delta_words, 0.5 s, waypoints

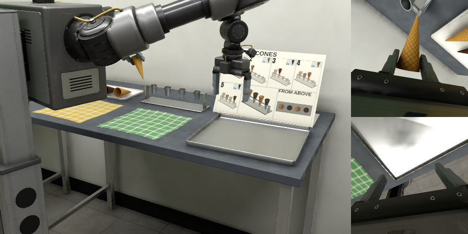R 184 336 1227, 0 100 0, 71 0 -70, 110. L -176 325 1786, 48 65 58, -87 38 30, 46. Base. Camera 1369, 0 32 95, 100 0 0

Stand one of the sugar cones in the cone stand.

R up 1 L right 70 down 4 near 34 tipaway 20 cw 23 tipleft 14 close 2 B500500500
